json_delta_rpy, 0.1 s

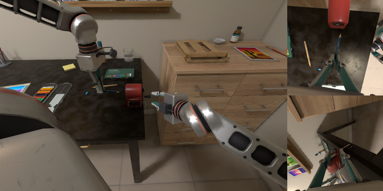R 587 300 70, 34 82 -47, -36 -35 -87, 35. L 443 514 97, 0 0 -100, -80 -60 0, 6. Camera 245 58 448, 56 51 -65, 68 -73 0

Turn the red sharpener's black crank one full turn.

{"right": {"position": {"x": 0.0, "y": 0.1, "z": 0.0}}, "left": {"position": {"x": 2.0, "y": -2.9, "z": 0.4}, "rotation": {"roll": 0.1, "pitch": 0.1, "yaw": 0.2}, "grip": 0.00}}
